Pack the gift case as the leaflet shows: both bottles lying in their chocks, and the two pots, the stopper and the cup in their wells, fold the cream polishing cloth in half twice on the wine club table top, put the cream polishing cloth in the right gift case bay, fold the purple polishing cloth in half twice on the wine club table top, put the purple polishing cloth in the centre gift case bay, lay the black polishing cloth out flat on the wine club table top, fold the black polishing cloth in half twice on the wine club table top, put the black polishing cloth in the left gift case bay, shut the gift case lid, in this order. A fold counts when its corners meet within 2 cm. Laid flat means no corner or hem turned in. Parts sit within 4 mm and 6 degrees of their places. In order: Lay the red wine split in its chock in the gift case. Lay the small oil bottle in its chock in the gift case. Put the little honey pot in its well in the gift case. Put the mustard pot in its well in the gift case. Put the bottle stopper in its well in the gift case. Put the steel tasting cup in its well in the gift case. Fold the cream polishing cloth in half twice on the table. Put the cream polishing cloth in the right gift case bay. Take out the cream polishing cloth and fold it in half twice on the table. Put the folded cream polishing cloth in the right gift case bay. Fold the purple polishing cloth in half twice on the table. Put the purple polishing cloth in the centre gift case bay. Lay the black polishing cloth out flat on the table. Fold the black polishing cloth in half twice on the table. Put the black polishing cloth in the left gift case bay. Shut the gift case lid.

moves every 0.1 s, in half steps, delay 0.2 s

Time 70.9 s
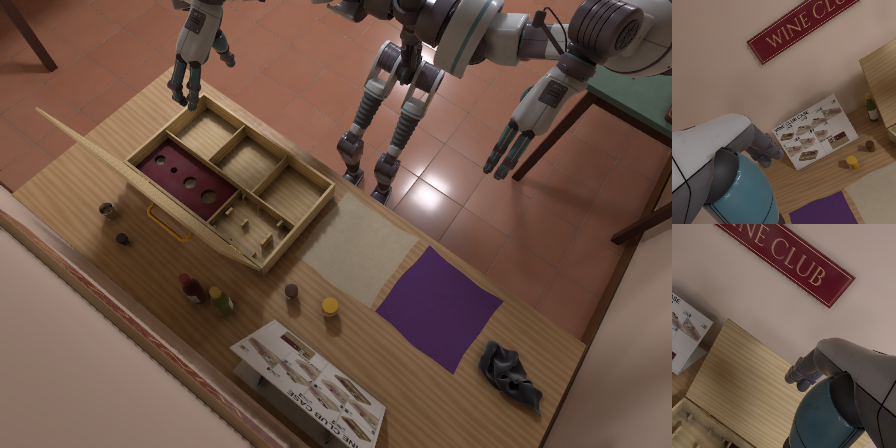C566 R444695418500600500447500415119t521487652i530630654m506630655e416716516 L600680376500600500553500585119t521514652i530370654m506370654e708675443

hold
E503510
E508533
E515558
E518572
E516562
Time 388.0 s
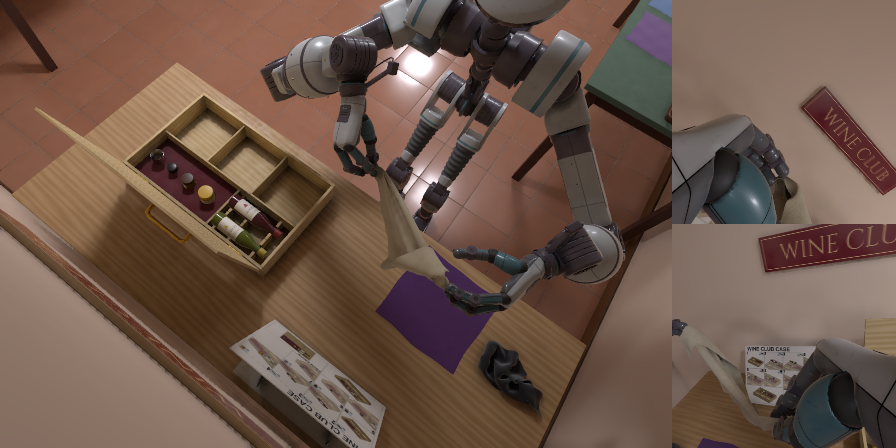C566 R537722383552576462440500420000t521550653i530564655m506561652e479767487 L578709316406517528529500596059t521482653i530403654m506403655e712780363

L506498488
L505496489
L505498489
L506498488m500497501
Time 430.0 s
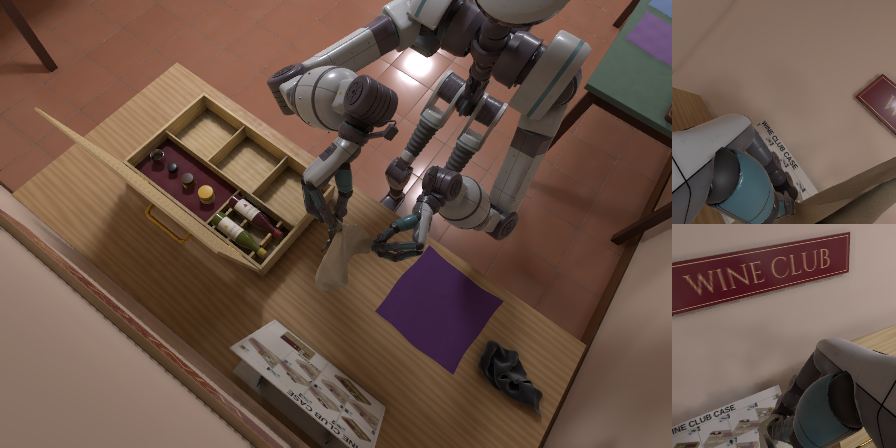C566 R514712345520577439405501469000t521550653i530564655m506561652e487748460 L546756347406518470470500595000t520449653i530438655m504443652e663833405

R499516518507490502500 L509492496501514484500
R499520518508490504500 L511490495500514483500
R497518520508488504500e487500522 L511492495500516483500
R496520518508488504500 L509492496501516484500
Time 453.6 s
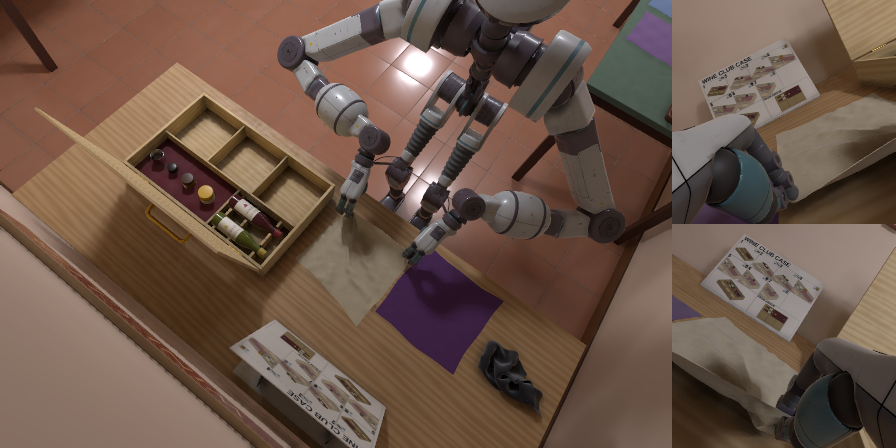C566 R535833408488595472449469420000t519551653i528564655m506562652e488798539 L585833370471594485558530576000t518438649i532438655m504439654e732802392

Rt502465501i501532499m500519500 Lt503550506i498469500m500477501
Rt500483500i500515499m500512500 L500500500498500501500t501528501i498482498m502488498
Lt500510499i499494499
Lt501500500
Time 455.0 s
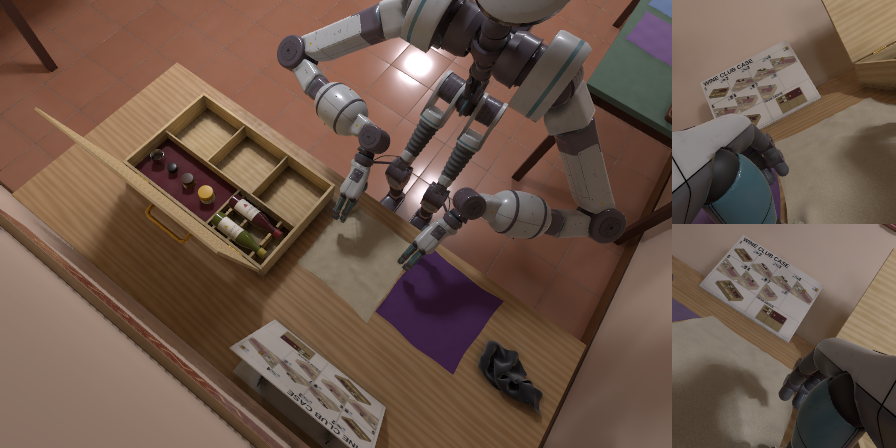C566 R534831408487595472448469420060t521518653i530598655m506598655e488797540 L585831370470594485558531575061t521482653i530401654m506402654e733802392

R496476505 L504476502
R495476506e488484501 L504476502e499488486
R495478506e487482502 L503476500
R495484506 L503482500
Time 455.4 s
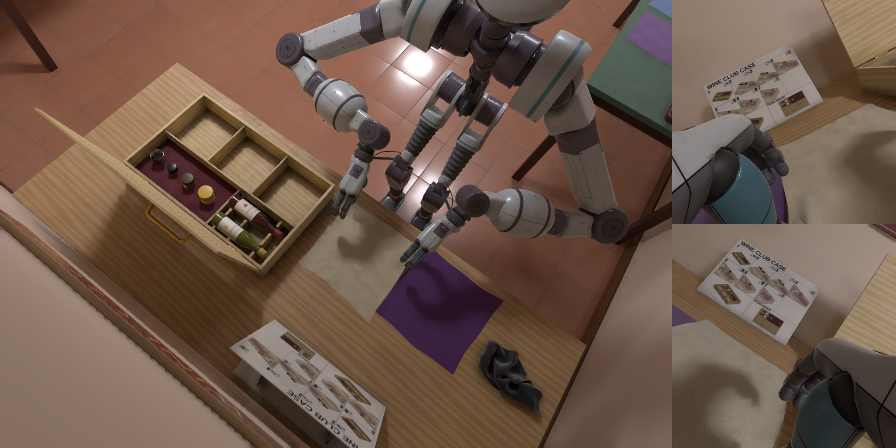C566 R534827409488595471449469420060t521518653i530598655m506598655e487795540 L586827370470594485558531575061t521482653i530401654m506402654e733800390

R497488502 L502486499
R498494501
hold
hold
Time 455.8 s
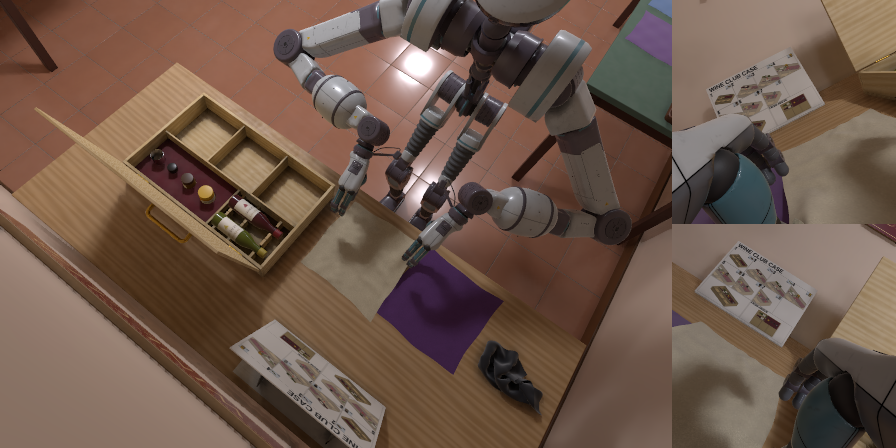C566 R533824410487595472448469420060t521518653i530598655m506598655e485793541 L587823370470594485558531575061t521482653i530401654m506402654e733798388

hold
R506506498505500496500
R512514496509500496500
R516522495515502494500
R519528496518502491500 L500500500
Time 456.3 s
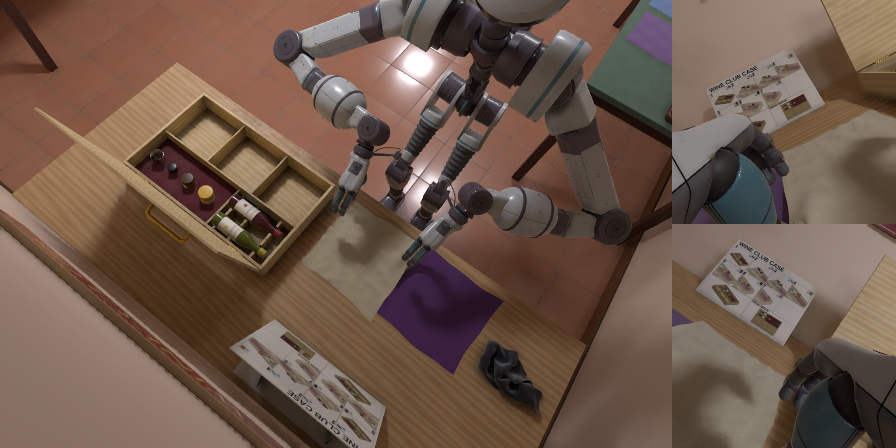C566 R533824410489596474448472419060t521518653i530598655m506598655e485793540 L587823370470594484558531575061t521482653i530401654m506402654e733798388

R520528493518502491500
R520528493518502491500
R521528495518502491500
R519528496518502491500
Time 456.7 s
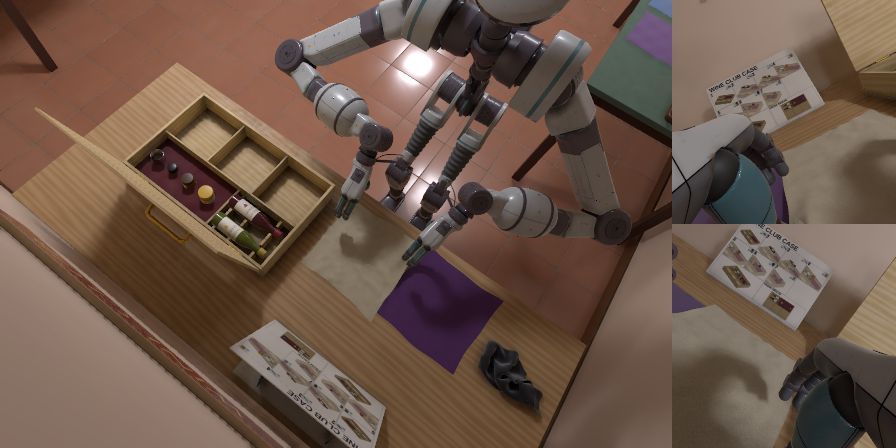C566 R537830409494599485446484417060t521518653i530598655m506598655e486796533 L587823370470594484558531575061t521482653i530401654m506402654e733798388

R516522495515502494500
R510516497512500496500e501504474
R504508499506500498500
hold
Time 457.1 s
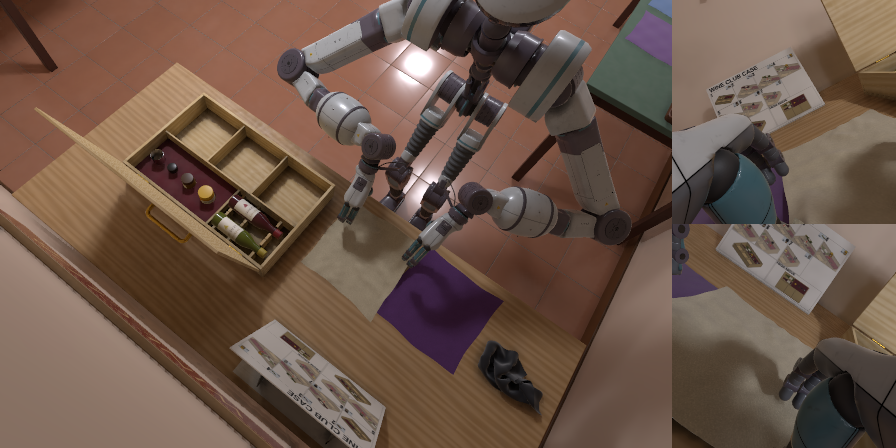C566 R541835409499600497444497417060t521518653i530598655m506598655e489800526 L587823370470594484558531575061t521482653i530401654m506402654e733798388

hold
hold
hold
R500508500
R498516501
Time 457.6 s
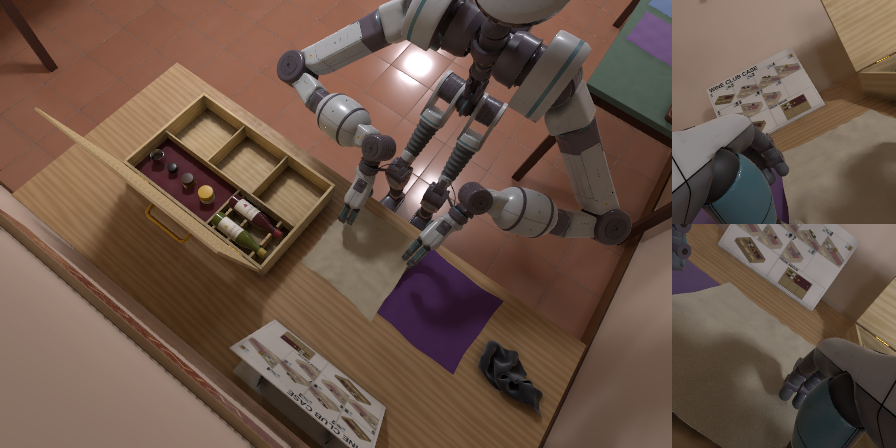C566 R542836409500600499444499417060t521518653i530598655m506598655e488799524 L587823370470594485558531575061t521482653i530401654m506402654e733798388

R497520502
R497518502
R498514501
R500508500
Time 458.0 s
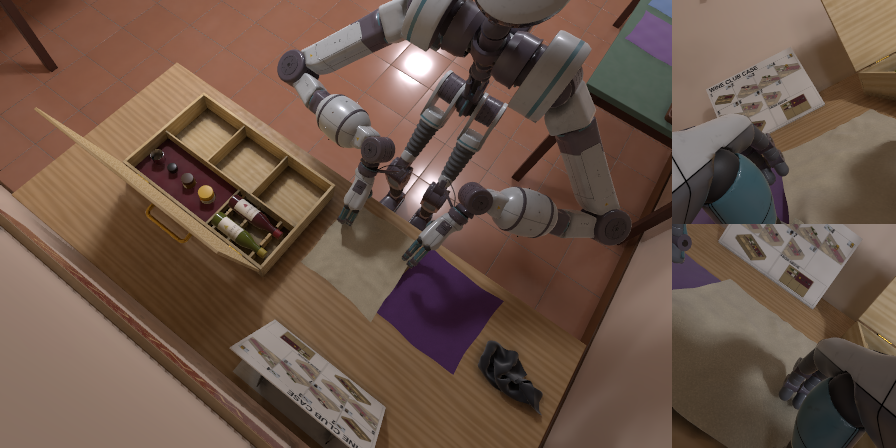C566 R541839409499600499444499417060t521518653i530598655m506598655e489800525 L587823370470594485558531575061t521482653i530401654m506402654e733798388

R500506500
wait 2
R500504500
hold
Rt500502500i500498500m500498500
Rt500505500i500495500m500495500
Ri500495500
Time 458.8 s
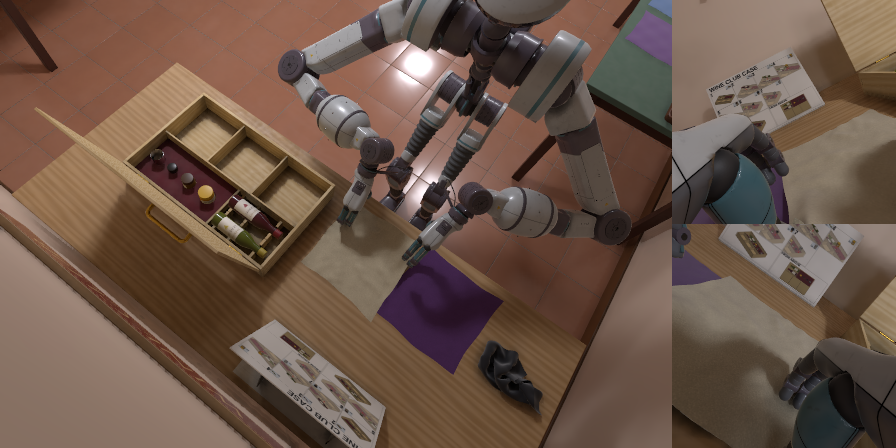C566 R541840409500600499444499417061t521517653i530598655m506598655e489801526 L587823370470594485558531575061t521482653i530401654m506402654e733798388

Ri500495500m500495500
Rt500505500i500494500m500495500
Ri500494500m500495500
Rt500505500i500494500m500495500
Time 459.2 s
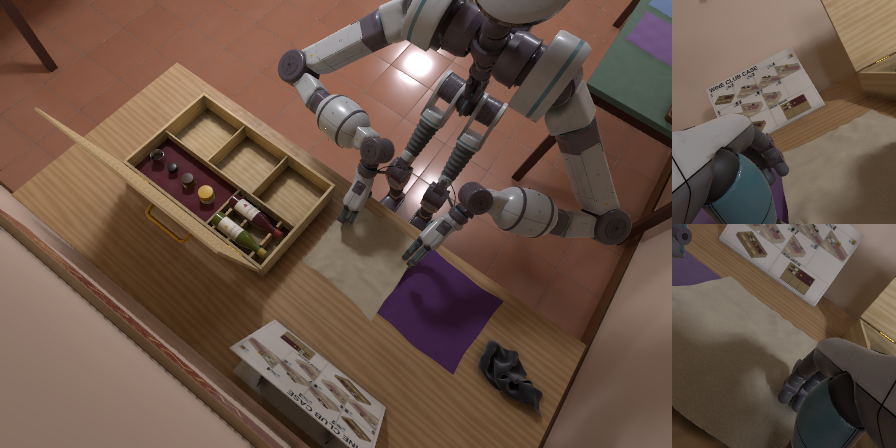C566 R541840409500600499444499417053t521519653i530593655m506593655e489801526 L587823370470594485558531575061t521482653i530401654m506402654e733798388

Rt500506500i500494500m500495500
Ri500494500m500495500
Rt500506500i500494500m500495500
Rt500507500i500494500m500495500
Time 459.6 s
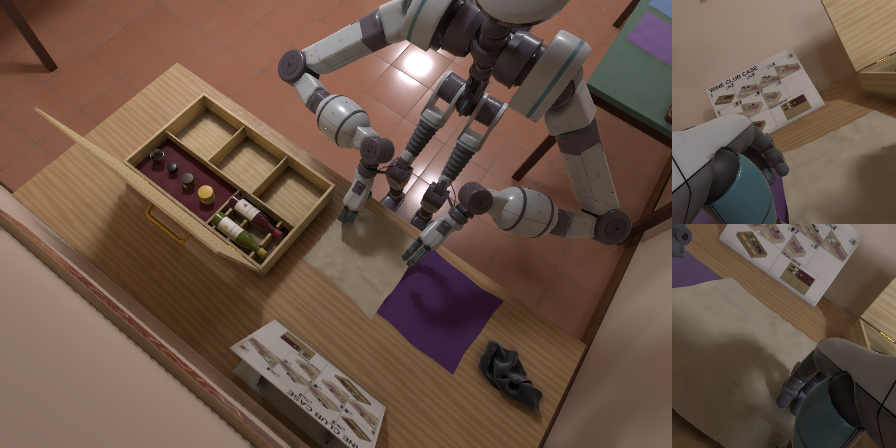C566 R541840409500600499444499417045t521520654i530585655m506586655e489801526 L587823370470594485558531575061t521482653i530401654m506402654e733798388

Rt500507500i500494500m500495500
Rt500508500i500494500m500495500
Rt500509500i500494500m500495500
Rt500509499i500493500m500495500
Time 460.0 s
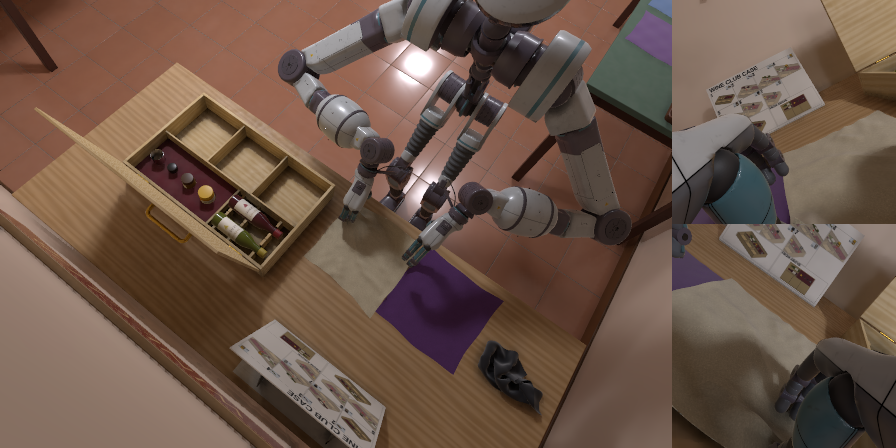C566 R541840409500600499444499417036t521523654i530578655m506580655e489800526 L587823370470594485558531575061t521482653i530401654m506402654e733798388

Rt500510499i500493500m500495500
Rt500510499i500493500m500495500
Ri500493500m500495500
Rt501507500i500493499m500495500
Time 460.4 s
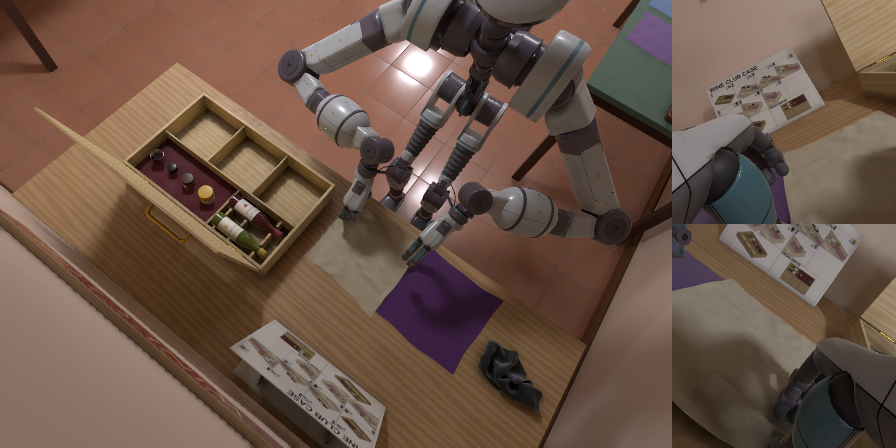C566 R541840409500600499444499417021t521531654i530570655m506574655e489800526 L587823370470594485558531575061t521482653i530401654m506402654e733798388

Rt501507500i500493499m500495500
Rt500507500i500495499m500495500
Rt500508500m500494500
R499504498t500509499m500494499
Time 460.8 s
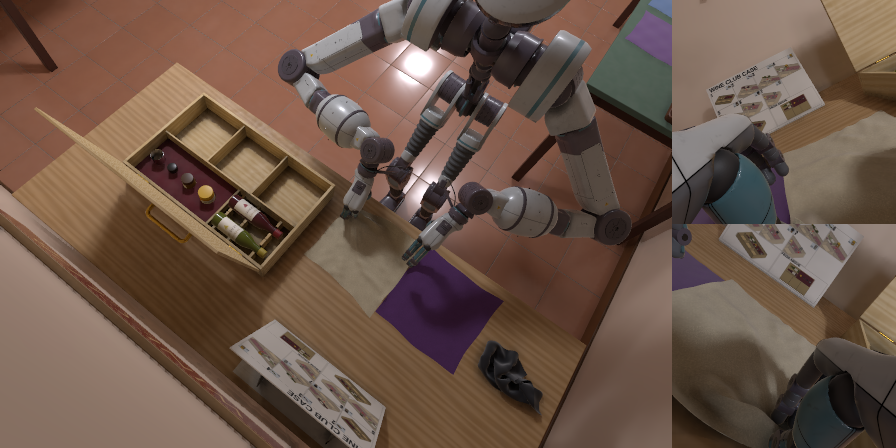C566 R541840409500600499444499417009t521537654i530563655m506568655e489800526 L587823370470594485558531575061t521482653i530401654m506402654e733798388

Rt500510499m500495500
Rt500509499
Rt501509499m500498500
Rt501507498i500497499
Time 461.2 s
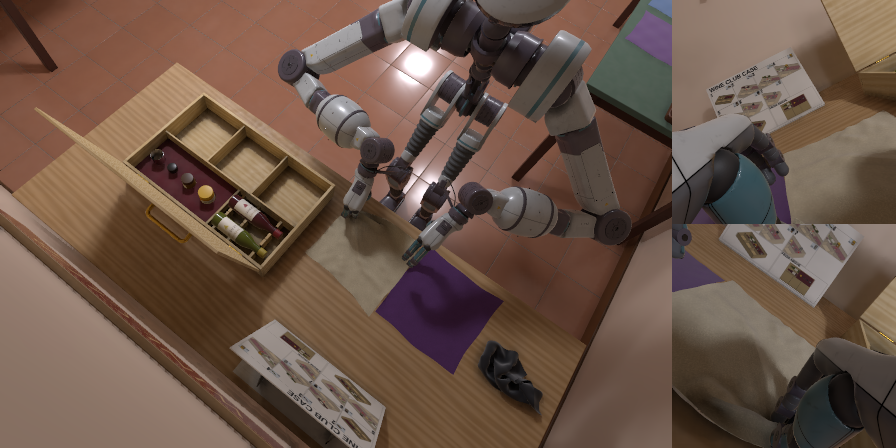C566 R541840409500600499444499417000t521542654i530562655m506562655e489801526 L587823370470594485558531575061t521482653i530401654m506402654e733798388

Rt501512497i500494498m500496498
Rt501516495i499491496m500494497
Rt502518495i499490496
hold
hold
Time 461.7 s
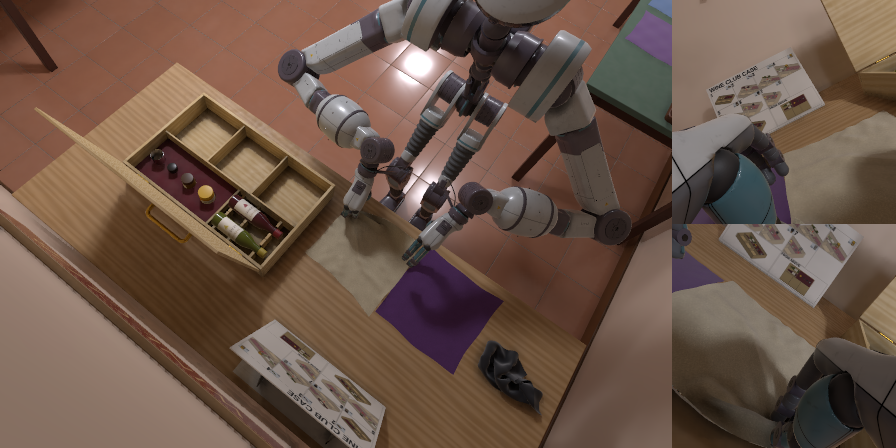C566 R541840409500600499444499417000t521544654i530563655m506560654e489800526 L587823370470594485558531575061t521482653i530401654m506402654e733798388

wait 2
R498494501498500501500
R498486501497500502500
R498476501495500504500
R498470501495502504500
